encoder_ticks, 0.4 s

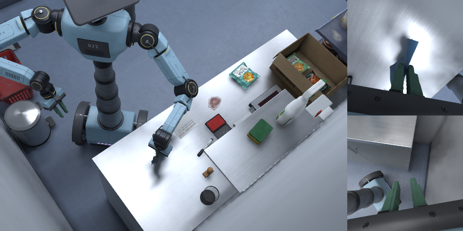R joints 83 57 -105 137 -126 52 22, 343 -123 1134, 29 42 -86, 91 -41 11, 22. L joints 29 45 -29 92 -128 98 -2, 443 372 1035, 0 0 -100, -40 -92 0, 7. Torso joints 517. Camera 1000 320 2644, -44 6 -90, -11 99 12
2989,2698,848,3606,615,2637,2302,22,2376,2564,1718,3091,588,3160,2021,7,517

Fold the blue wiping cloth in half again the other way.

2989,2699,848,3606,615,2637,2301,22,2374,2563,1713,3096,578,3157,2028,8,517
